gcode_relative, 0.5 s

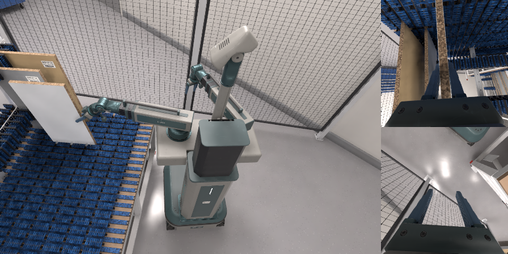R 513 45 791, 16 7 -98, -41 91 0, 60. L 193 766 863, 14 72 -68, -98 19 0, 19. Camera -801 306 2076, 60 -14 -79, -10 -99 10

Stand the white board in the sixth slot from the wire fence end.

T2 G91 G1 X3.7 Y21.5 Z-3.0 A-0.7 B0.4 C0.0 S0.2
